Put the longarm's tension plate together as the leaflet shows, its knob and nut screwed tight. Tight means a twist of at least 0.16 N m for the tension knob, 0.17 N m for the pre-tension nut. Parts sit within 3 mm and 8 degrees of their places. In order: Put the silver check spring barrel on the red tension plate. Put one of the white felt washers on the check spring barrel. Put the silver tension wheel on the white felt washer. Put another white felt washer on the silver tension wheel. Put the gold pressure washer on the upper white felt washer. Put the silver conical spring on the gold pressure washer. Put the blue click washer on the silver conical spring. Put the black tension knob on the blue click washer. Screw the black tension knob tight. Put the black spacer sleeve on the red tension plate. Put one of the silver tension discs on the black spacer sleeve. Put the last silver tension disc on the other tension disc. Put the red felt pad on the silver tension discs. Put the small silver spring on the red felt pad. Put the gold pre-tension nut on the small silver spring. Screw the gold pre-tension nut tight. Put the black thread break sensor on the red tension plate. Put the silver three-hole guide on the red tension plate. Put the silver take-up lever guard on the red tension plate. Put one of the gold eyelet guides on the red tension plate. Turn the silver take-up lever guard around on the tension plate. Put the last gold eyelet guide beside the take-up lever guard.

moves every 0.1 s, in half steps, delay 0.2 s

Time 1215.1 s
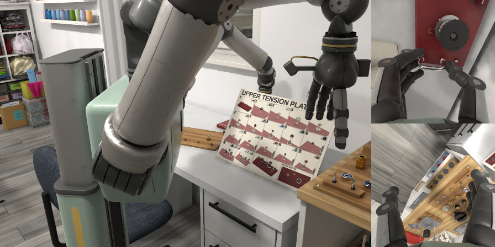C522 R570565408500600500512500599126t500425645i523574647m500574647r477574647e506500368 L583642609495600498572505569045t500530645i523475646m500467647r477475646e529529568

L498500498m500506499r500499500
L498500498m500507498
L500500498
L498502498t500495499i500501500m500508499r500501500
L498502500t500492499i500502500m500508499
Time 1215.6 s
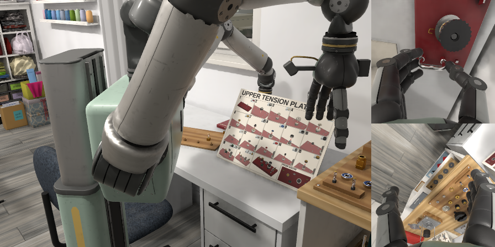C522 R570565408500600500512500599126t500425645i523574647m500574647r477574647e506500368 L583643609495600498572505569046t500531645i523473646m500468647r477474646e529529569

L498504500t500491498m500509498r500502499
L498504498
L498504498t500495499m500508499
L498504498t500497499i500499500m500507499r500499500
L498504498t500498500i500498500r500498501
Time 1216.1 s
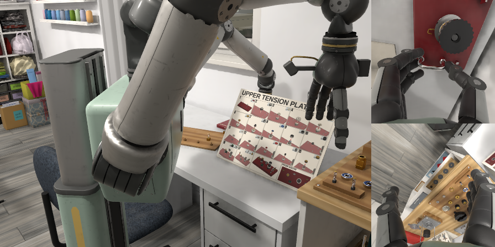C522 R570565408500600500512500599126t500425645i523574647m500574647r477574647e506500368 L583645609495600498572505569045t500530645i523475646m500467647r477476646e529530569

L498504498m500507499
L496506500
L496506500t500496499m500508499
L498506500t500495499i500501500
L496506500r500501500
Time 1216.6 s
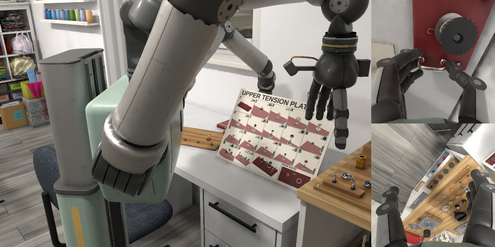C522 R570565408500600500512500599126t500425645i523574647m500574647r477574647e506499368 L583646609495600498572505569045t500531645i523473646m500468647r477474646e530531569

L496506500m500507499
hold
hold
Lt500497500
Li500499500r500499500
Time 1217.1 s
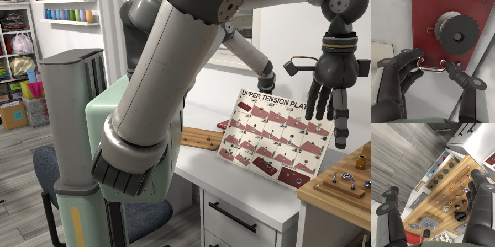C522 R570565408500600500512500599126t500425645i523574647m500574647r477574647e506499368 L583647609495600498572505569045t500530645i523474646m500467647r477475646e530531569

Lt500498500m500507499
hold
hold
L494506502t500497500
Lt500496500i500501500r500501500
L494508502t500496499m500508499
L494510500
Lt500497500m500508499
hold
L492508502
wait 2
L492504502
L492500502
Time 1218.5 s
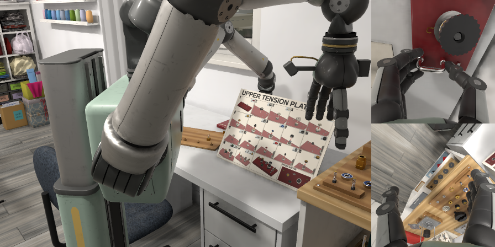C522 R570565408500600500512500599126t500425645i523574647m500574647r477574647e506499368 L583647609496600498572505569046t500530645i523474646m500467646r477475646e530532570

L494496502
L494494502
L494494502502500500500t500497499i500499500m500507499r500499500
hold
Lt500498499m500506499
